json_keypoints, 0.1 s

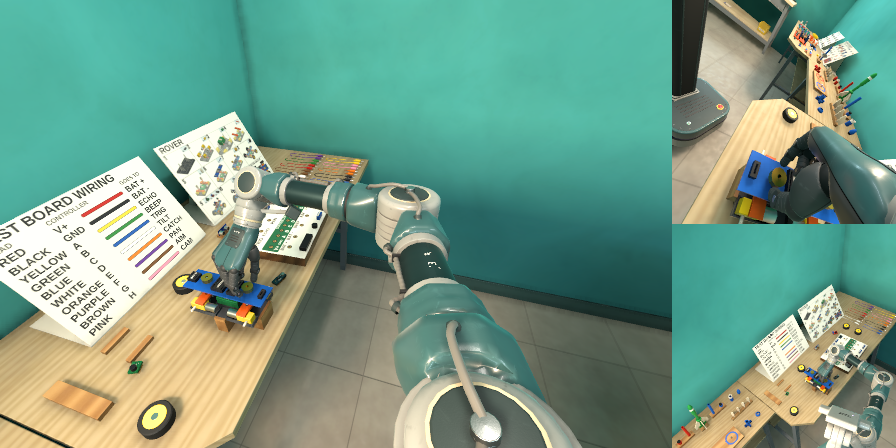R 529 -311 882, 0 0 -100, -17 98 0, 18, tips 15 24 124, 15 70 125, 6 43 74, -10 40 64, -21 39 59. Base. Head -53 37. Camera 105 -75 1381, 48 -64 -60, -80 -60 0
{"arm": {"points": [528.6, -310.9, 1002.4, 532.0, -329.2, 882.4, 525.5, -291.9, 882.5], "thumb": [15.1, 23.9, 124.0], "index": [15.3, 70.4, 125.4], "middle": [6.0, 42.9, 73.7], "ring": [-10.2, 40.4, 64.3], "little": [-21.4, 38.8, 59.4]}, "base": [0.0, 0.0, 0.000], "head": [-0.931, 0.638]}

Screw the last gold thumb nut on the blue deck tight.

{"arm": {"points": [529.6, -309.7, 1002.5, 540.8, -324.5, 882.4, 516.6, -295.7, 882.5], "thumb": [15.0, 23.7, 124.0], "index": [15.2, 70.3, 125.4], "middle": [5.7, 42.9, 73.8], "ring": [-10.3, 40.3, 65.6], "little": [-21.2, 39.5, 58.7]}, "base": [0.0, 0.1, 0.000], "head": [-0.928, 0.639]}
